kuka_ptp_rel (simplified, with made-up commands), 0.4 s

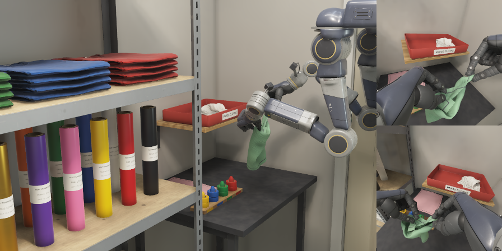R joints -6 2 -19 124 5 -77 35, 409 -5 1123, 7 48 -87, 100 0 8, 0, tips 15 36 125, 24 50 126, 4 49 127, -10 43 56, -22 42 51. L joints 2 -5 6 111 48 -73 -1, 416 75 1069, -5 -70 -71, -99 13 -5, 0, tips 15 -38 125, 25 -49 125, 8 -52 126, -10 -43 56, -22 -42 51. Torso joints 773. Base. Camera -461 1659 1490, 59 -77 -22, -80 -61 -2

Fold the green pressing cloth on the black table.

R: PTP_REL {A1 -0.30, A2 0.69, A3 -0.35, A4 0.09, A5 -0.81, A6 -0.66, A7 0.31}
L: PTP_REL {A1 0.28, A2 0.17, A3 0.34, A4 -0.66, A5 1.11, A6 -0.42, A7 -0.95}
